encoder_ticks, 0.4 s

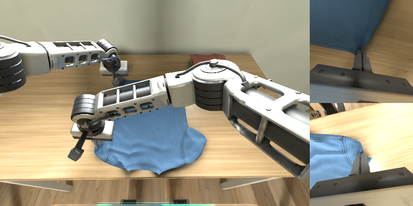R joints 69 -16 -105 76 -109 66 -83, 295 200 834, 0 19 -98, 0 98 19, 2. L joints 77 20 -106 55 -101 52 -137, 610 168 825, 29 0 -96, 0 100 0, 2. Torso joints 461. Base. Head 0 54. Camera 113 0 1324, 58 0 -81, 0 -100 0
2835,1861,851,2910,808,2795,1107,2,2920,2280,836,2676,901,2644,487,2,461,0,0,2048,2047,2667

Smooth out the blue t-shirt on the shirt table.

2885,1925,881,3028,818,2822,1146,0,2947,2278,833,2712,888,2668,526,2,461,0,0,2048,2047,2667
